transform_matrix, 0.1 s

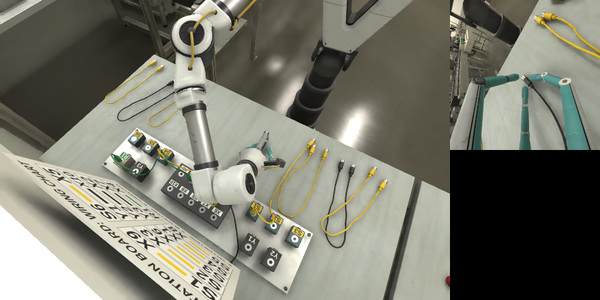R 399 -96 32, -79 1 -62, 62 -1 -79, 25, tips 0 -22 199, 15 9 200, -15 9 199. Base. Camera 772 -46 688, -40 -22 -89, -45 89 -2
matrix: 0.015 0.617 -0.786 0.399 1.000 -0.008 0.013 -0.096 0.002 -0.787 -0.617 0.032; gripper: 0.025; thumb: 0.000 -0.022 0.199; index: 0.015 0.009 0.200; middle: -0.015 0.009 0.199
base: 0.000 0.000 0.000

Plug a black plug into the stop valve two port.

matrix: 0.026 0.612 -0.790 0.391 1.000 -0.016 0.020 -0.102 0.000 -0.790 -0.612 0.021; index: 0.016 0.009 0.199
